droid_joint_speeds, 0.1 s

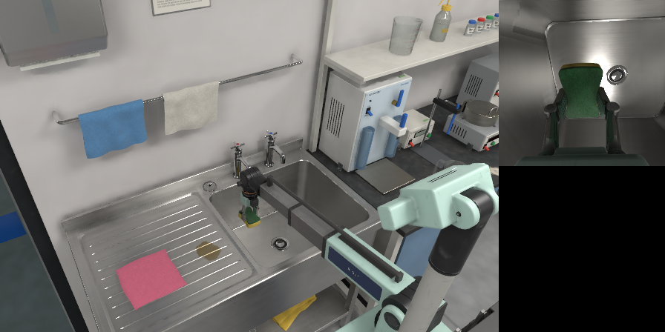R joints -5 86 165 165 0 -86 5, 834 62 222, 0 0 -100, 0 -100 0, 48. Torso joints 636. Camera -277 767 1541, 67 -42 -62, -52 -85 2

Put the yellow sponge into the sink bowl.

[0.01, -0.29, 0.021, 0.021, 0.00, 0.29, -0.01, 0.52, 0.000]
